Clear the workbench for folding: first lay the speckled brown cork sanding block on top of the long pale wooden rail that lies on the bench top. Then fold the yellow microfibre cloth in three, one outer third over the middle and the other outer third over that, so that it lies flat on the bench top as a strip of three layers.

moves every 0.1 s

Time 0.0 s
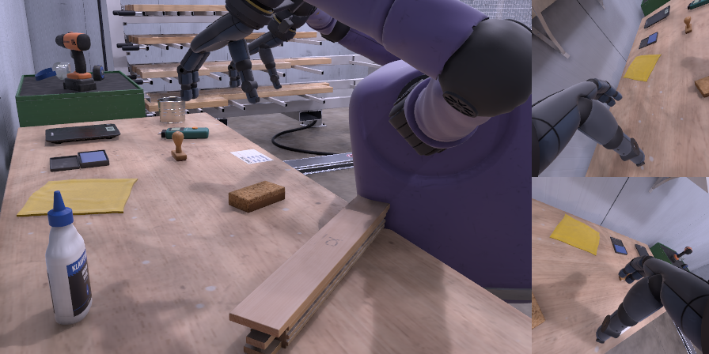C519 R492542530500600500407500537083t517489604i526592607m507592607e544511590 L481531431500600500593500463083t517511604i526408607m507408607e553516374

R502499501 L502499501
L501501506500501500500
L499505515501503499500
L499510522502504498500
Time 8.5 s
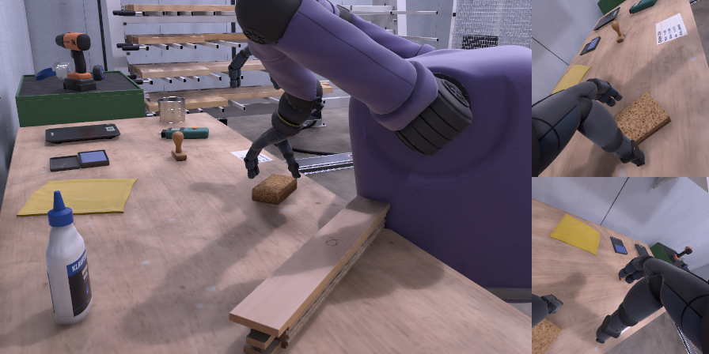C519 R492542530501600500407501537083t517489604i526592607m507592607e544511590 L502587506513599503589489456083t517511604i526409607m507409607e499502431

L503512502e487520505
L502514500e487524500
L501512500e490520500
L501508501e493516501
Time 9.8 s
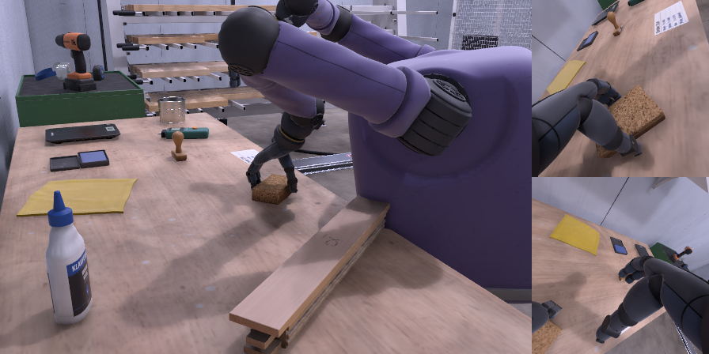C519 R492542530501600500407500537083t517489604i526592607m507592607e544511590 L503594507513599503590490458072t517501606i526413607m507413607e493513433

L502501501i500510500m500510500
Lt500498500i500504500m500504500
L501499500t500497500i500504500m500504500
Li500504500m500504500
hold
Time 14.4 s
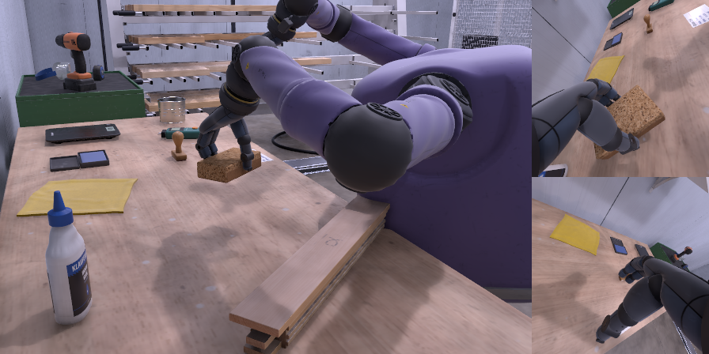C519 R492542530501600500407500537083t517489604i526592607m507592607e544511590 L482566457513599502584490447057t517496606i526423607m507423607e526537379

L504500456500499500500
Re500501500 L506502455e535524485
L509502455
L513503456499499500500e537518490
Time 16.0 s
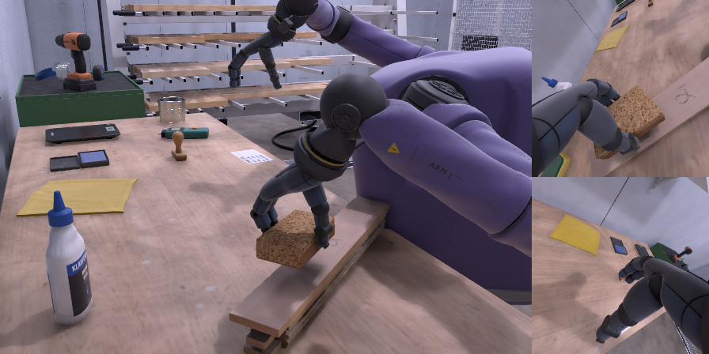C519 R492542530501600500407501537083t517489604i526592607m507592607e544512590 L508573400513599503586490449057t517496606i526423607m507423607e584563373

L507499495
L504498498
hold
hold
hold
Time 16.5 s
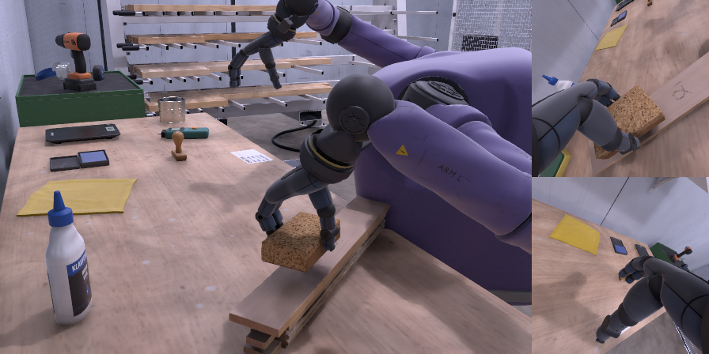C519 R492542530500600500407500537083t517489604i526592607m507592607e544512590 L510573399513599503586490449057t517496606i526423607m507423607e585563374

L501503501
L501507501e498509502
L501509501
L501510501e498512503
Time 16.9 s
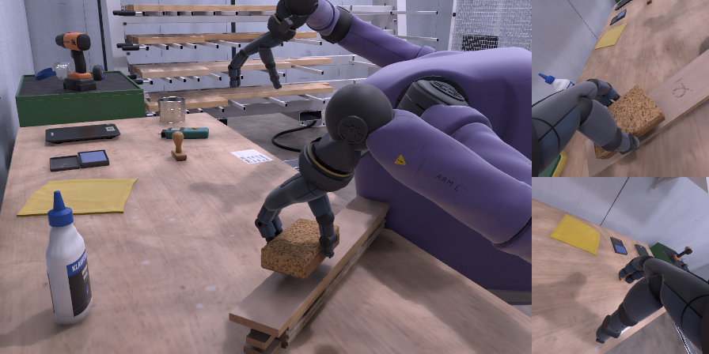C519 R492542530500600500407500537083t517489604i526592607m507592607e544512590 L509576399513599502586490449057t517496606i526423607m507423607e585566375

L502510501
L501508501e498512504
L501505500e496511503
L502503500e496509502
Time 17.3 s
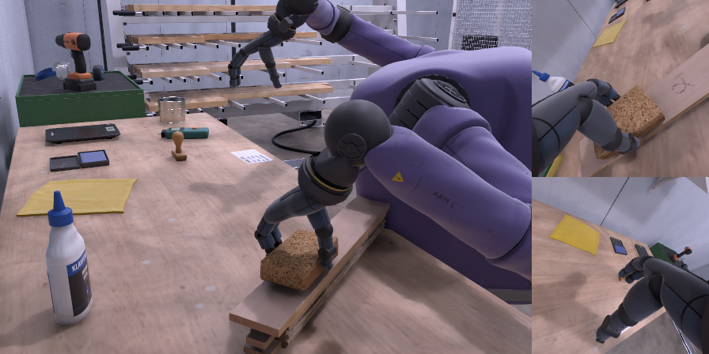C519 R492541530500600500407500537083t517489604i526592607m507592607e544512590 L509580399513599502586490449057t517496606i526423607m507423607e585571377

hold
L501498501
hold
hold
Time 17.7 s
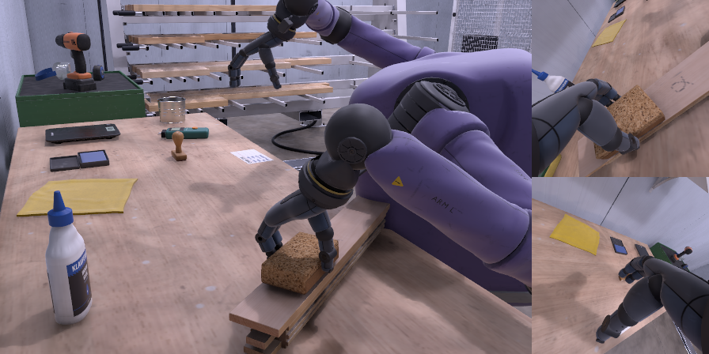C519 R492541530500600500407500537083t517489604i526592607m507592607e544512590 L510581399513599502586490449057t517496606i526423607m507423607e585573377

hold
L502499500
L502500500
L502501500
L502502500
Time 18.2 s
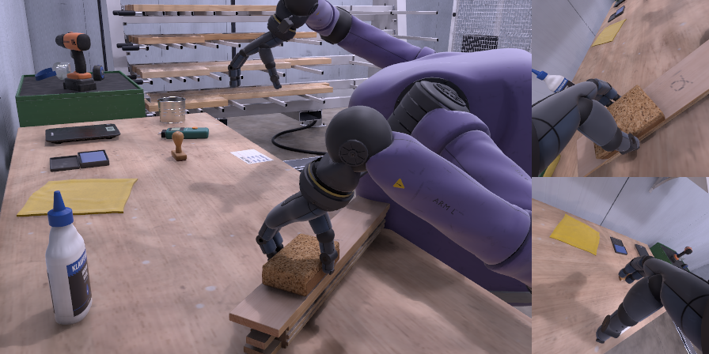C519 R492542530501600500407500537083t517489604i526592607m507592607e544512590 L510582399514599503586490449057t517496606i526423607m507423607e585573377

L501501501
L501501501
hold
L501498500
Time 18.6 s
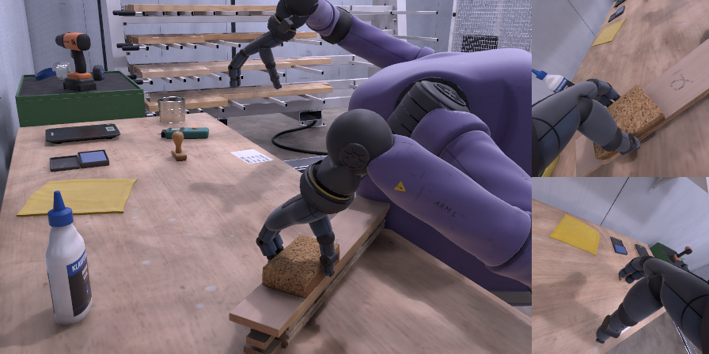C519 R492542530500600500407500537083t517489604i526592607m507592607e544512590 L510582399513599503586490449057t517496606i526424607m507424607e585573377

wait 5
Lt500488500i500509499m500505500
Lt500497500i500502500m500501500
Lt500502500i500498500m500498500
Lt500503500i500496500m500496500
Lt500506500i500493500m500493500
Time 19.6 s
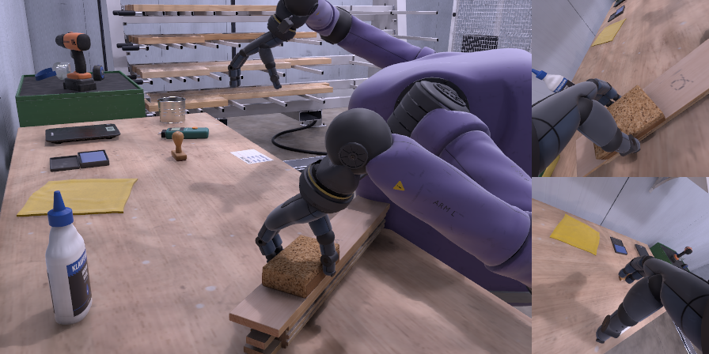C519 R492542530501600500407500537083t517489604i526592607m507592607e544512590 L510582399513599502586490449061t517499606i526422607m507422607e585573377

Lt500506500
Lt500503500
Lt500501500
Lt500505499i500495500m500495500
L501497501t500505499
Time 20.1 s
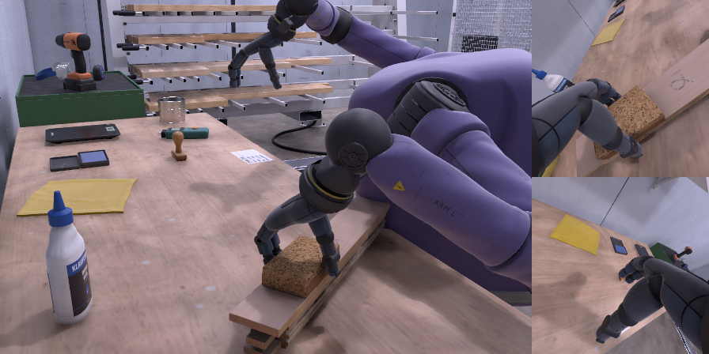C519 R492542530501600500407500537083t517489604i526592607m507592607e544512590 L510582399513599502586490449074t517504606i526415607m507415607e585573377

L501494500t500506499i500494500m500494500
L501489501
L500484501
L500477501
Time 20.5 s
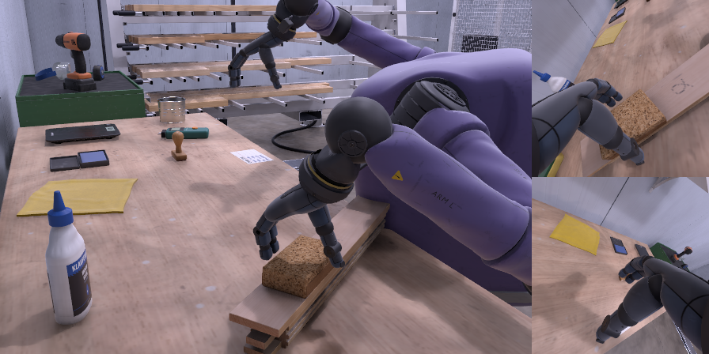C519 R492542530501600500407500537083t517489604i526592607m507592607e544512590 L509578399513599502586490449083t517510604i526410607m507410607e583572376

L500472501
L500473502
L499475504
L497477505
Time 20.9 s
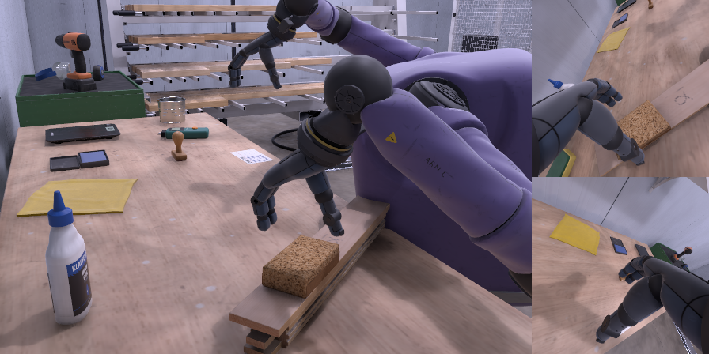C519 R492542530501600500407500537083t517489604i526592607m507592607e544512590 L509567400513599502586490449083t517510604i526409607m507409607e577567373

L495478507499499500500
L492478511499498501500
L489479514500498501500
L486480516500498501500
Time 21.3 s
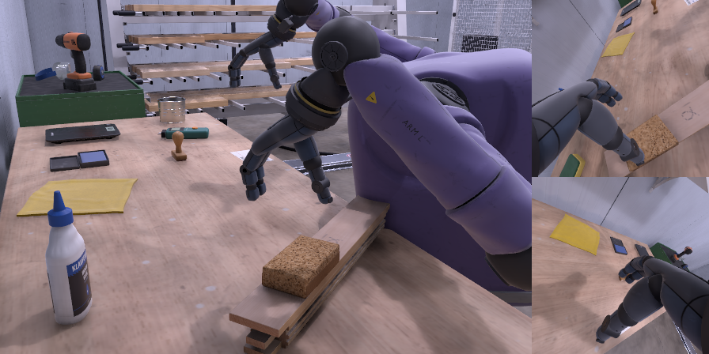C519 R492542530501600500407500537083t517489604i526592607m507592607e544512590 L505559403513599502587490451083t517510604i526409607m507409607e568562371

L484480518500498502500
L482483521499497502500
L481486524499497502500
L479487526499496502500
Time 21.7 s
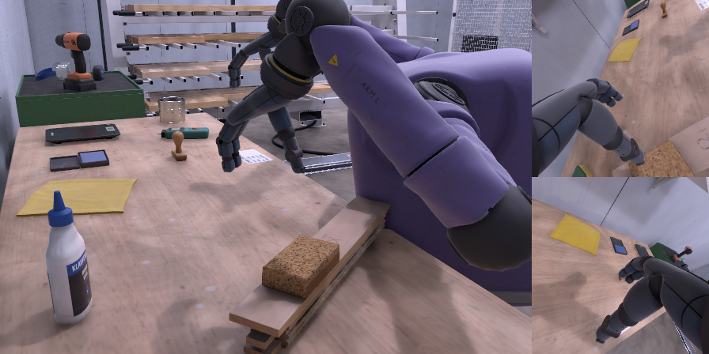C519 R492542530501600500407500537083t517489604i526592607m507592607e544512590 L496551413510599501589491455083t517510604i526409607m507409607e556555370

L482489523
L490493513500498501500
hold
hold
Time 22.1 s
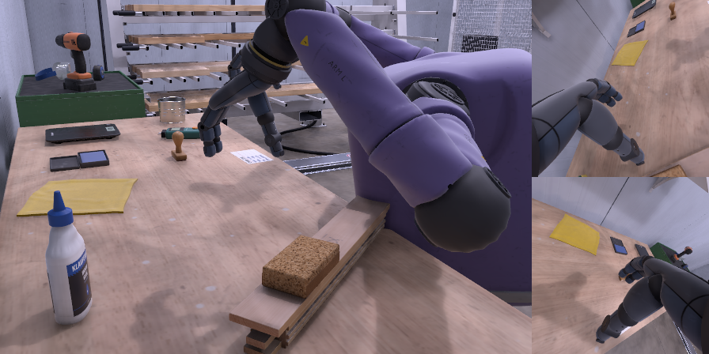C519 R492542530501600500407500537083t517489604i526592607m507592607e544512590 L490548419509600501591492458083t517510604i526409607m507409607e549551370

hold
hold
hold
L501499501
L500500501501500500500e497503501
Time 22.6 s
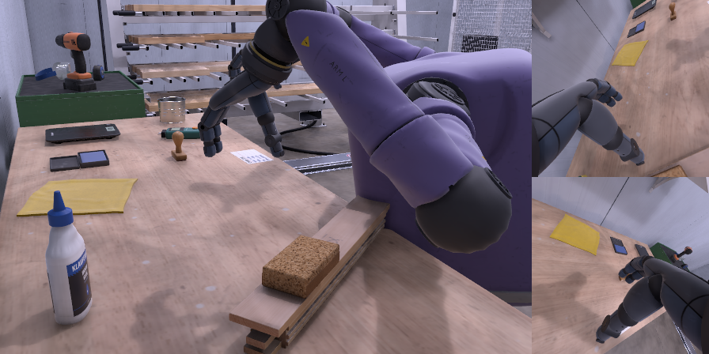C519 R492542530500600500407500537083t517489604i526592607m507592607e544512590 L490548419509600501590493458083t517510604i526409607m507409607e549551370

L500501501501499500500
L499501500501499500500
L499500500502499500500e498503502
L498501501503499499500
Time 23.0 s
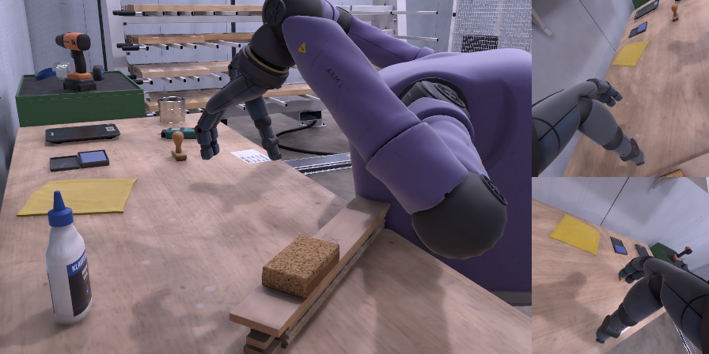C519 R492541530501600500407500537083t517489604i526592607m507592607e544512590 L489549419509599504591493459083t517510604i526409607m507409607e548553370

L497502501503499499500e497505501
L497504501502498499500
L496503502503498500500e496506502
L496504502504498500500
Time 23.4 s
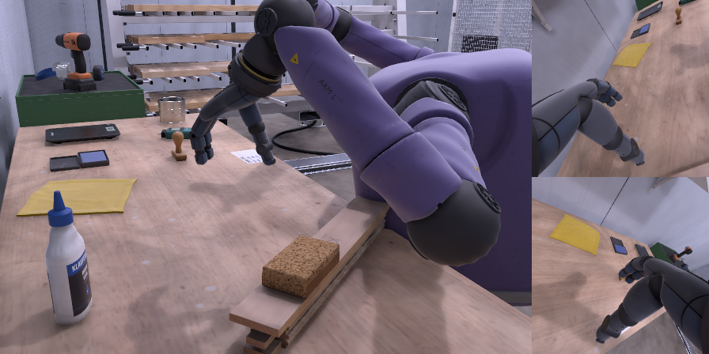C519 R492542530501600500407501537083t517489604i526592607m507592607e544512590 L487551419510599508592494461083t517510604i526409607m507409607e547555371

L495504502504498499500e496507502
L494505503503498498500e492508503
L493505505504498499500
L493506505504498499500e494508503
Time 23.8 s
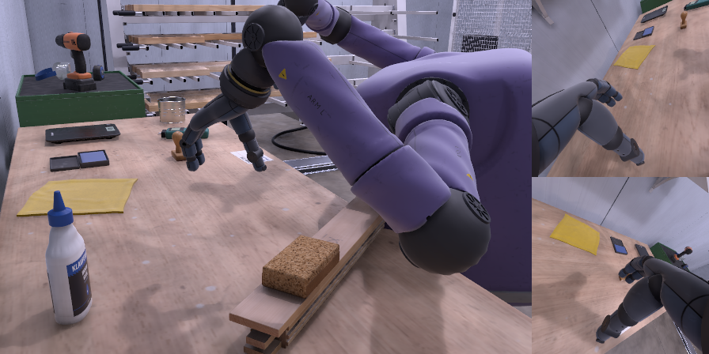C519 R492542530501600500407501537083t517489604i526592607m507592607e544512590 L483554421512598515593494463083t517510604i526409607m507409607e546558372

L493506505504498499500e492510504
L492506507505498499500e492509504
L491507508505498498500e492508504
L491506509505498499500e491508505
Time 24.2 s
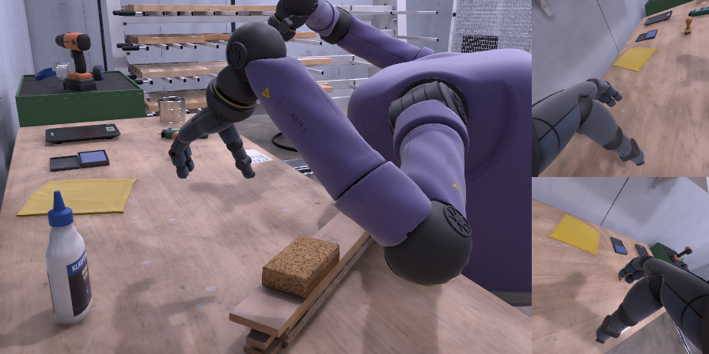C519 R492541530500600500407500537083t517489604i526592607m507592607e544512590 L479558424514596523594495466083t517510604i526409607m507409607e542562374

L491507510504499499500e490508505
L490507511504499498500e489508506
L489506512504499498500e488507507
L490506514504499499500e489507507
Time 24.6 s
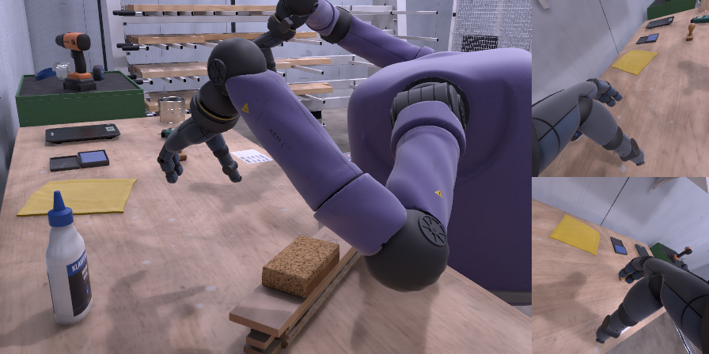C519 R492541530500600500407500537083t517489604i526592607m507592607e544512590 L473561429516594529594494467083t517510604i526409607m507409607e538566376

L489507515504499499500e488507507
L489506516504499499500e486506507
L489505518504500499500e485505508
L489504519503500499500e485503509
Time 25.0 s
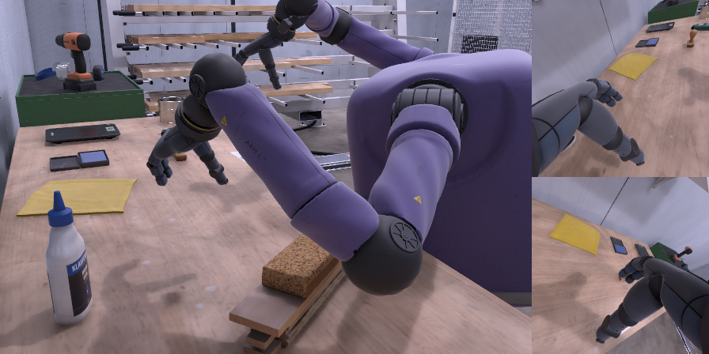C519 R492542530501600500407500537083t517489604i526592607m507592607e544513590 L468565437518592535594494467083t517510604i526409607m507409607e532569380

L489504520502500499500e484502510
L490504521502500499500e484502510
L490503522502501499500e484501510
L491502523501501499500e483500511
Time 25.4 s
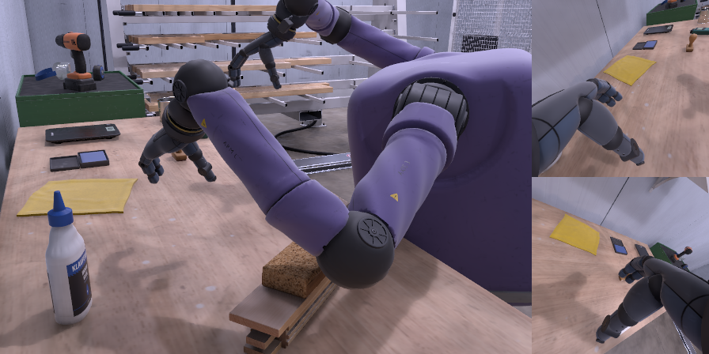C519 R492542530501600500407500537083t517489604i526592607m507592607e544512590 L463567445520591537594493467083t517510604i526409607m507409607e525570384

L492501523501500499500
L493501524500500499500
L494500524499501499500
L495498523499501499500
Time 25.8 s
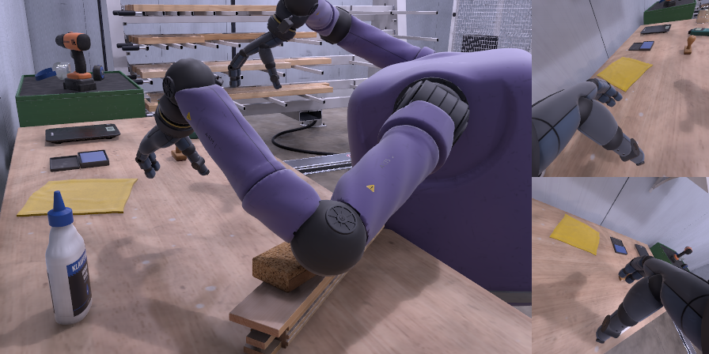C519 R492542530500600500407500537083t517489604i526592607m507592607e544512590 L459568456523590536593490465083t517510604i526409607m507409607e517568388

L496498523499500499500e483496513
L496498523498500499500e484492511
L496497521497500500500e484490512
L497496520497500501500e485490512
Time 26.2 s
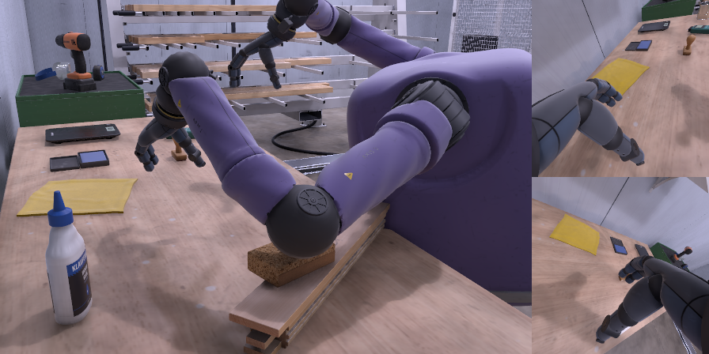C519 R492541530500600500407500537083t517489604i526592607m507592607e544512590 L456567466524591533593488466083t517510604i526409607m507409607e510565393

L497496519496500501500e486489511
L497496518496499501500e486487511
L497495516496499502500e488487511
L497495514495499502500e489486510
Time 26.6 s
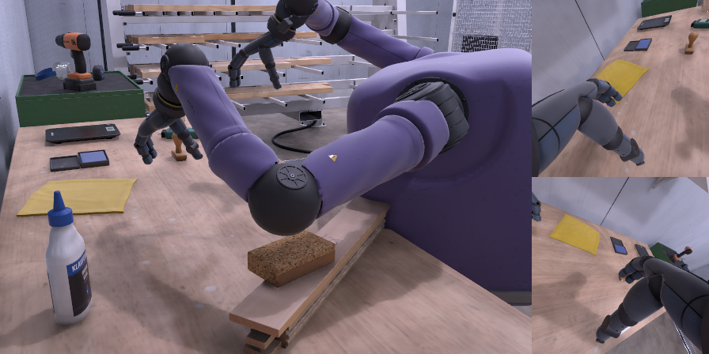C519 R492541530500600500407500537083t517489604i526592607m507592607e544512590 L454566473522594527594487467083t517510604i526409607m507409607e505559398

L496495513495498502500e489485510
L496495512495498503500e490485509
L496494510495498503500e492485508
L496493507495497503500e493484508
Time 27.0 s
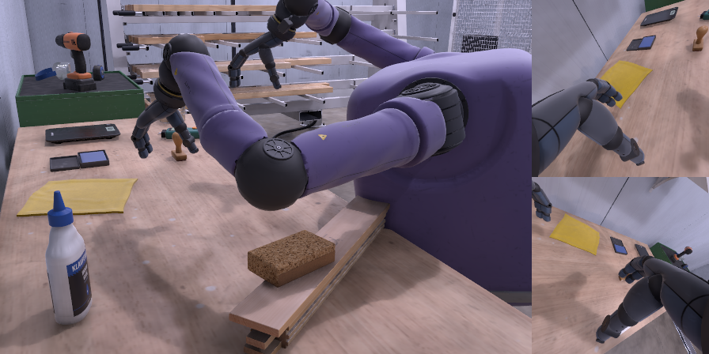C519 R492541530501600500407500537083t517489604i526592607m507592607e544512590 L451564477518596520595488472083t517510604i526409607m507409607e500552401

L497493506495497503500e494484507
L496494505495497503500e495485506
L495494503495497504500e496486506
L496493502496497504500e497486505
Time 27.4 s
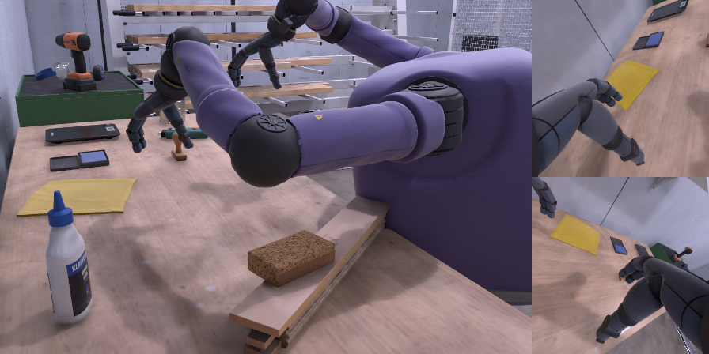C519 R492541530501600500407500537083t517489604i526592607m507592607e544512590 L448562479512598513597491477083t517510604i526409607m507409607e499545403

L496493501496497503500e497486505
L496493500496497503500e497487505
L496493499496497503500e498487504
L496494498496497503500e499488503
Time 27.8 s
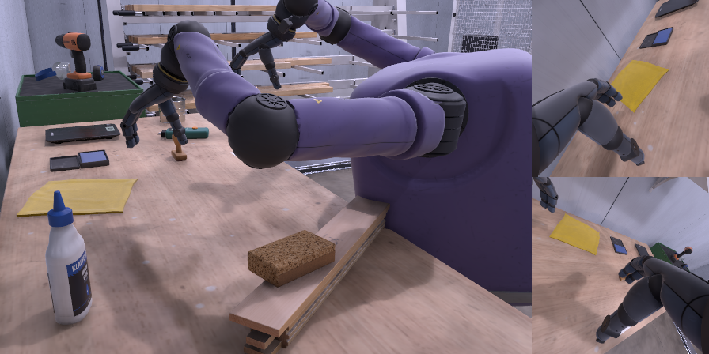C519 R492542530501600500407501537083t517489604i526592607m507592607e544512590 L446560478508599508598493481083t517510604i526409607m507409607e498539405

L497493498497497503500
L498494498497497503500e499490504
L497495498497497503500
L497494498498497503500e500491502
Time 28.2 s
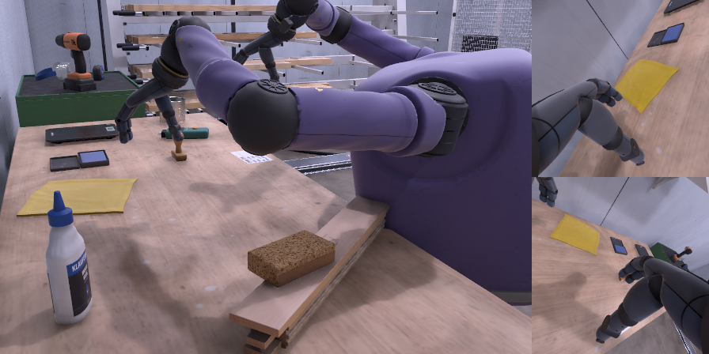C519 R492542530500600500407500537083t517489604i526592607m507592607e544512590 L444558477503600503599497487083t517510604i526409607m507409607e498534405

L498495498498498502500
L499495498498498502500
L500496498e500494502
L500496499499499501500
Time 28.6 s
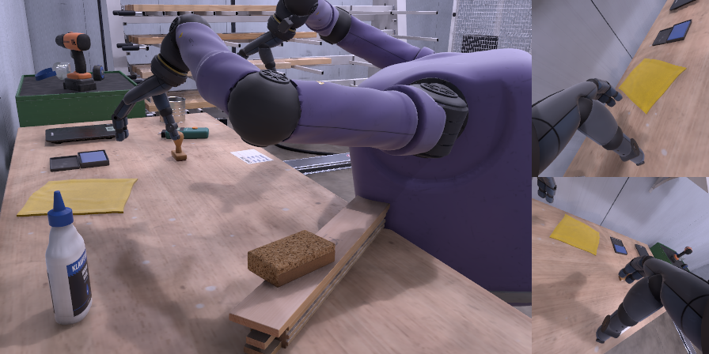C519 R492541530500600500407500537083t517489604i526592607m507592607e544512590 L442557476501600501599499489083t517510604i526409607m507409607e498532405

L500497499499499501500
L501499500
hold
hold
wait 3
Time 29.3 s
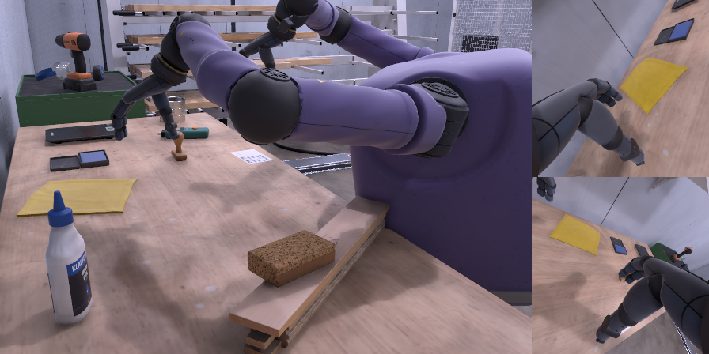C519 R492542530501600500407500537083t517489604i526592607m507592607e544512590 L442557475500600500600500490083t517510604i526409607m507409607e498531406

L502499499
L503501495500501498500
L505504490500503496500
L507507485500504495500
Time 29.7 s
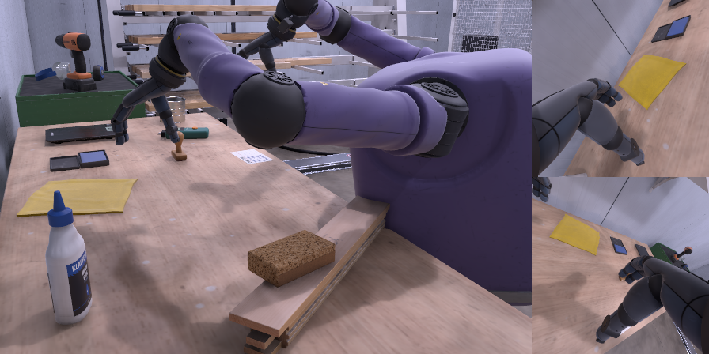C519 R492542530501600500407500537083t517489604i526592607m507592607e544512590 L444559472504600500599496487083t517510604i526409607m507409607e500532404

L509510481500504494500
L511511477501505492500
L514511473501507491500
L517512469502508491500
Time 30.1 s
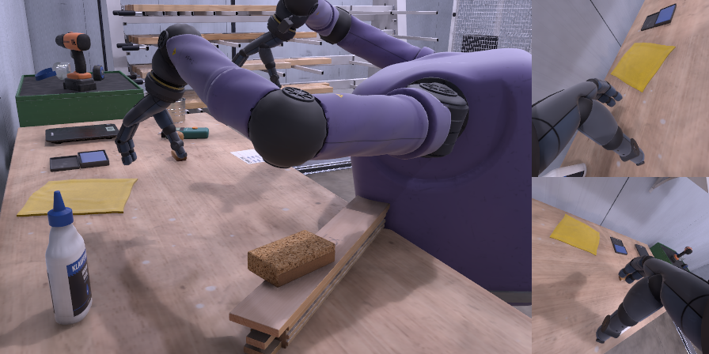C519 R492542530501600500407500537083t517489604i526592607m507592607e544512590 L449564461516599501596484478083t517510604i526409607m507409607e505535396

L519512467503509491500
L521510465504509492500
L524509463504510492500
L527507462505510493500
